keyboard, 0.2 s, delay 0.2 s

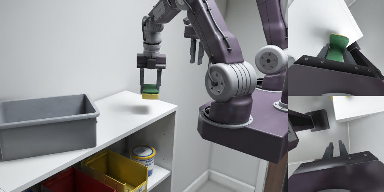R 232 316 1332, -1 100 0, -82 0 57, 22. L 34 409 1201, -1 100 1, 100 1 1, 51. Camera 499, 1 34 94, 100 -3 0

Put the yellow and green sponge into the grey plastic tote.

R> a1 L> a38 r21 s33 q3 j1 x2
